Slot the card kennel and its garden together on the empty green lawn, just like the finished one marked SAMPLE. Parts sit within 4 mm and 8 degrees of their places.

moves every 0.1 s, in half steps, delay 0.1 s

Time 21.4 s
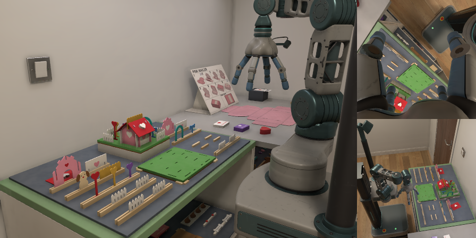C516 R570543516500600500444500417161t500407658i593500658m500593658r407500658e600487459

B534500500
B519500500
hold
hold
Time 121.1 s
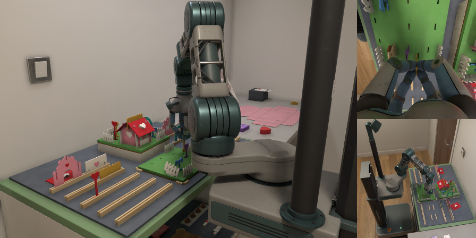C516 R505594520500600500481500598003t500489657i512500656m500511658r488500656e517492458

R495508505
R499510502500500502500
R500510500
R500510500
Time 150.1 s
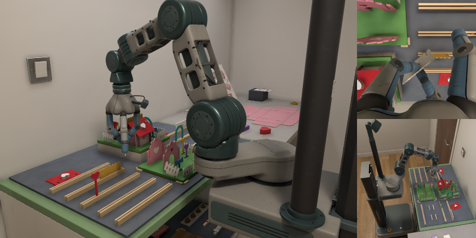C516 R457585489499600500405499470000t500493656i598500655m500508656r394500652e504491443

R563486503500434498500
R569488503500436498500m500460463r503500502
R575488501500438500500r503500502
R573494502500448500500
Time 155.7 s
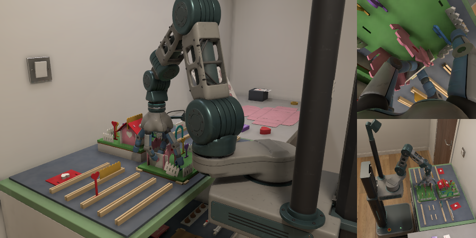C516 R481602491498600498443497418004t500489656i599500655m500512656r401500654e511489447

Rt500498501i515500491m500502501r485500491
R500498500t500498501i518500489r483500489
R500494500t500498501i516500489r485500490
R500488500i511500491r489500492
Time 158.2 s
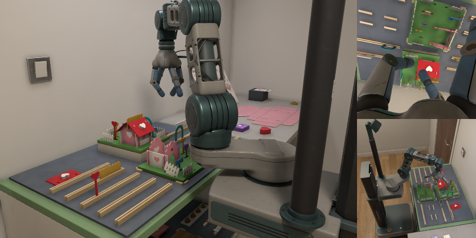C516 R490553533500600499406500466020t500480657i624500638m500519657r376500638e514490466

R527514627504552499500
R524524624506550499500
R523536622507550496500
R525548622509548496500
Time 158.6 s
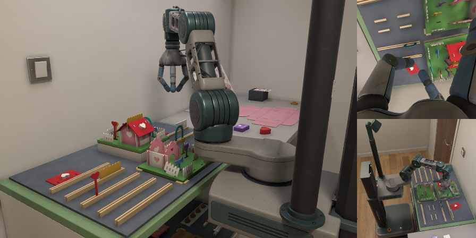C516 R495556563501600501400501507020t500480657i624500638m500519657r376500638e515498497

R524564616510546498500
R519576605510542498500
R513590590510538498500e482580569
R515604581510534499500
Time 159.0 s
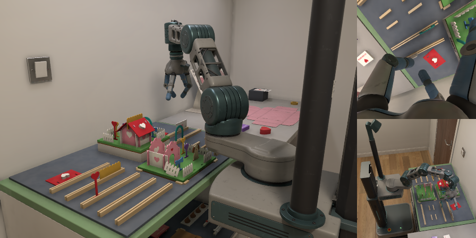C516 R500570586505600506408502539020t500480657i624500638m500519657r376500638e515511516

R509612558510528499500
R506612538508522500500
R503598520
R502576510
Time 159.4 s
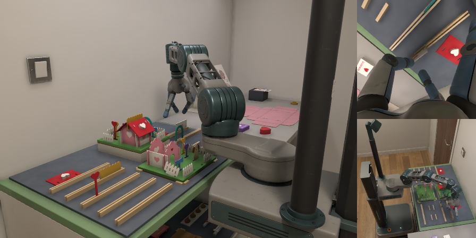C516 R502593597507599509417501556020t500480657i624500638m500519657r376500638e512526521

R499552502
R500536500
R500522500
hold
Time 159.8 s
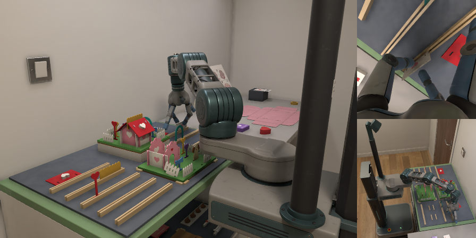C516 R502603597507599510417500556020t500480657i624500638m500519657r376500638e512528521

hold
hold
R498498500
R496496501
hold
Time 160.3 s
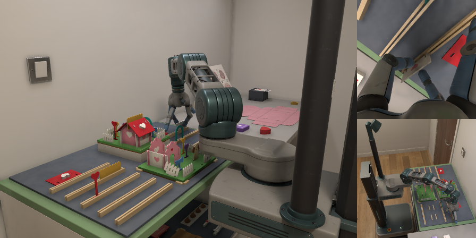C516 R502604597507599510417500556020t500480657i624500638m500519657r376500638e512529521

hold
hold
Rt500504500m500496500
hold
Rt500504500
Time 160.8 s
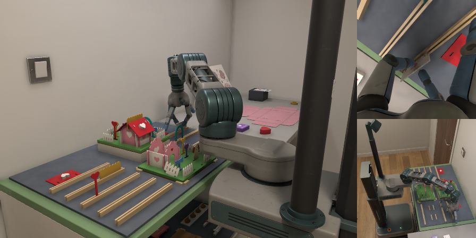C516 R502604597507599510417500556015t500483657i624500638m500517657r376500638e512529521

Rt500505500m500496500
Rm500496500
Rt500505500m500496500
Rt500505500m500496500
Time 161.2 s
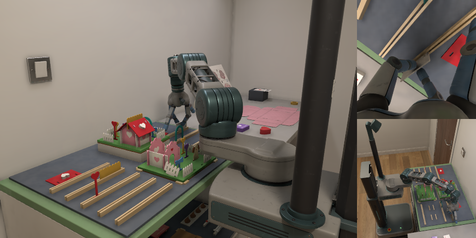C516 R502604597507599510417500556005t500488657i624500638m500513657r376500638e512529521

Rt500505500m500496500
Rt500501500m500496500
Rt500501499m500499499
Rt500513492i497500503m500483489r501500502
Rt500524484i493500506m500468475r504500503
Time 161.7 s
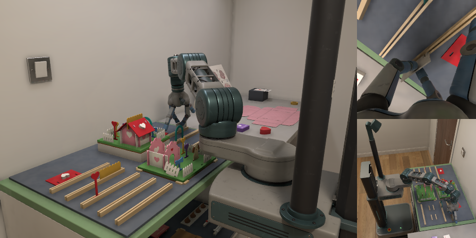C516 R502604597507599510417500556000t500491658i624500638m500510657r376500638e512529521

Rt500530477m500459463r507500506
Ri493500505m500460464r507500506
R498496500t500528479i493500505r507500505
R498494500i493500505r507500505
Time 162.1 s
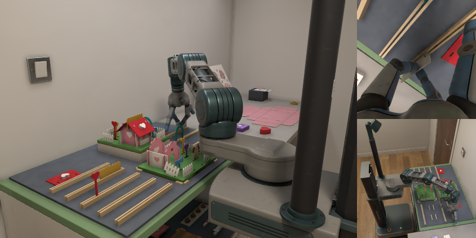C516 R502604597507599510417500556000t500493656i616500645m500508656r383500644e512529521

R500484498i493500505r507500505
R500472498i493500505r507500505
R499458494i493500504r507500505
R498448486500498500500i493500504r507500504
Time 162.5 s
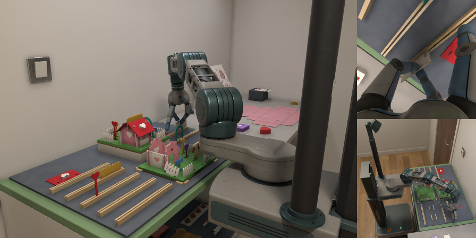C516 R502600597507599510417500556000t500493656i608500651m500508656r391500650e512526521

R496440460496488499500t500527479i494500503r507500504e494460462
R493436425494472500500i494500503r506500503e493442434
R491438399490456501500i495500502r505500503e497432414
R491446385488446501500
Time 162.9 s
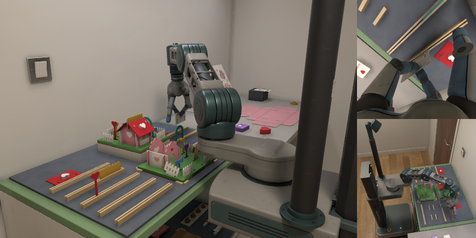C516 R501589589506599509412501548000t500493656i601500654m500508656r398500654e511518513

R493458384488440503500
R492468387488436503500
R492474388490434502500
R490478389492432502500
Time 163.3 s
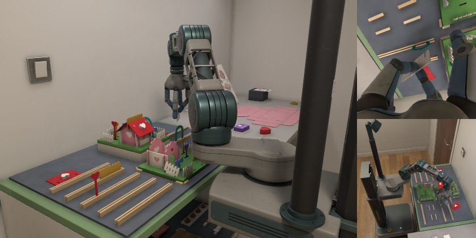C516 R499579565501600503400501506000t500494656i598500655m500508656r401500656e513504493

R490482389497432503500
R492486387501432504500
R491490383505434505500
R490494379508436506500
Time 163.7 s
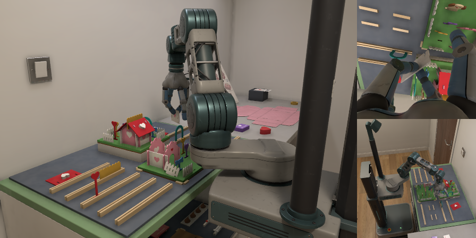C516 R497575541498600502409499458000t500494656i597500655m500508656r401500656e514494471

R490504379507442504500
R491514383507450504500
R494524403505464503500
R497534431502480501500
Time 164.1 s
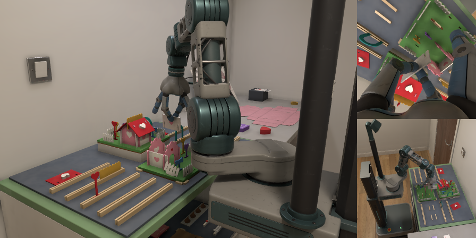C516 R494577513491599507438500421000t500494656i598500655m500508656r401500656e519487442

R496536462500490500500
R498534484
R501522496
R500510500
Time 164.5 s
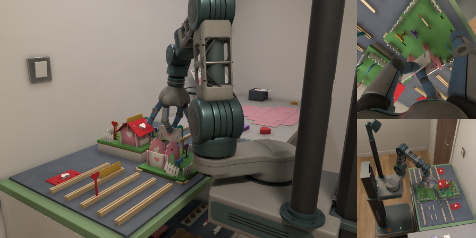C516 R494583506490599507444500417000t500494656i598500655m500508656r401500656e519487439

hold
R500500500
hold
R502502501498502500500
R503506503497502503500
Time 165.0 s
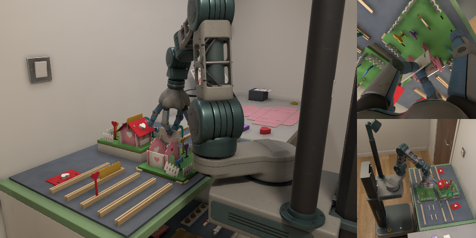C516 R494584506490599507444500417000t500494656i598500655m500508656r401500656e519487440

R503508503497502505500t500526480m500460463r499500499
R500510502
R500510500
R500512500r502500501
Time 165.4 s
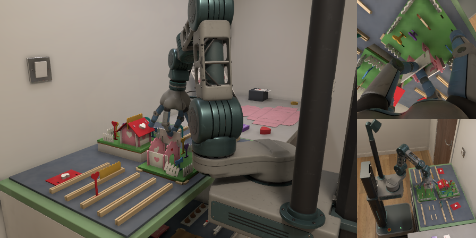C516 R494586506488599505443497418000t500493656i598500655m500508656r401500655e519487442

R500512500
R500510500
R500510500
R500512500
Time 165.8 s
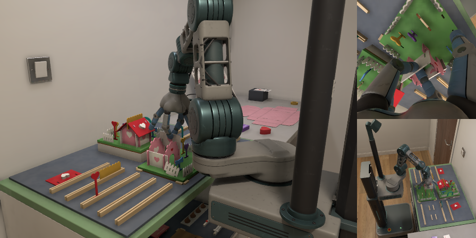C516 R494588506488599505443497418000t500493656i598500655m500508656r403500656e519488443

R500512500
R500510500
R500510500
R500512500
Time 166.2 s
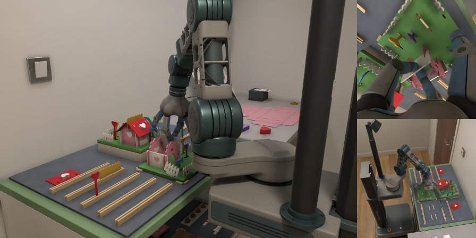C516 R494591506488599505443497418000t500493656i598500655m500508656r403500656e518488444

R500512500
R500510500
R500510500
R500512500
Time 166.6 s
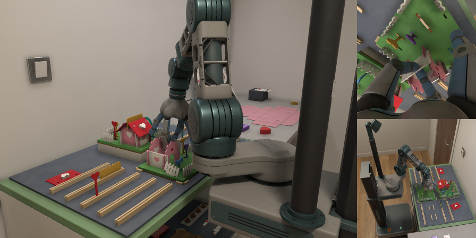C516 R494594506488599505443497418000t500493656i598500655m500508656r403500656e518488446

R500512500
R500510500e499508502
R500510500e498506500
R500510500e499504504
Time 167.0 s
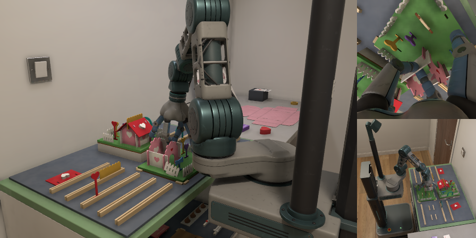C516 R494596506488599505443497418000t500494656i598500655m500508656r403500656e518489447

R500510500e497502505
R500512500e497502505
R500512500e497502505
R500512500e500502506
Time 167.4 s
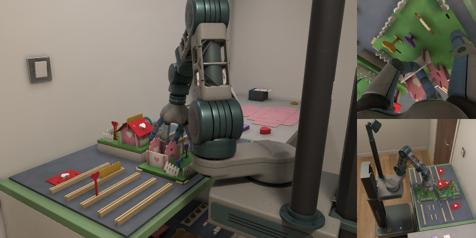C516 R494598506488599505443497418000t500494656i598500655m500508656r403500656e518490448

R500510500t500526481m500459462e498502507
R500510500e498502507
R500508500e499502504
Re499502502
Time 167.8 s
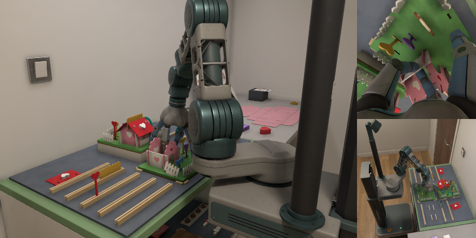C516 R494601506488599505443497418000t500493656i598500655m500508656r403500656e517490449

R500502500
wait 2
Rt500514492m500476484
Rt500500499m500499500
Rt500498500m500502500
